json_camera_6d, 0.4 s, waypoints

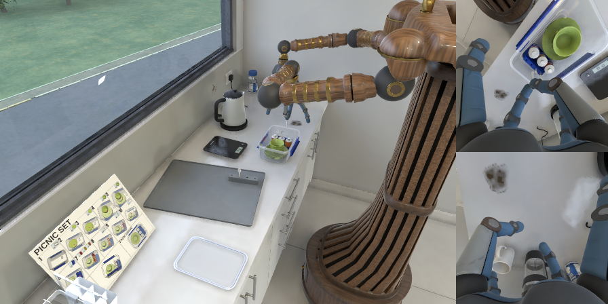R 350 -408 2195, 2 83 56, -55 -46 70, 53, tips 0 -37 179, 146 0 158, 0 36 179, -146 0 157. L 333 -198 1854, 4 80 60, -44 55 -71, 0, tips 0 8 178, 116 0 177, 0 -10 179, -116 0 177. Base. Camera 1102, -2 -82 -57
{"right": {"position": [0.350, -0.408, 2.195], "rotation": [-0.836, 0.319, -0.446, -0.548, -0.457, 0.701], "gripper": 0.053, "thumb": [0.000, -0.037, 0.179], "index": [0.146, 0.000, 0.158], "middle": [0.000, 0.036, 0.179], "ring": [-0.146, 0.000, 0.157]}, "left": {"position": [0.333, -0.198, 1.854], "rotation": [0.898, 0.235, -0.373, -0.439, 0.549, -0.711], "gripper": 0.000, "thumb": [0.000, 0.008, 0.178], "index": [0.116, 0.000, 0.177], "middle": [0.000, -0.010, 0.179], "ring": [-0.116, 0.000, 0.177]}, "base": [0.000, 0.000, 0.000]}

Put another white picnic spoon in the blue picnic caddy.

{"right": {"position": [0.350, -0.408, 2.194], "rotation": [-0.836, 0.320, -0.445, -0.548, -0.457, 0.701], "gripper": 0.053, "thumb": [0.000, -0.037, 0.179], "index": [0.146, 0.000, 0.158], "middle": [0.000, 0.036, 0.179], "ring": [-0.146, 0.000, 0.157]}, "left": {"position": [0.336, -0.200, 1.860], "rotation": [0.896, 0.240, -0.373, -0.442, 0.555, -0.704], "gripper": 0.000, "thumb": [0.000, -0.001, 0.173], "index": [0.116, 0.000, 0.176], "middle": [0.000, 0.004, 0.170], "ring": [-0.116, 0.000, 0.177]}, "base": [0.000, 0.000, 0.000]}
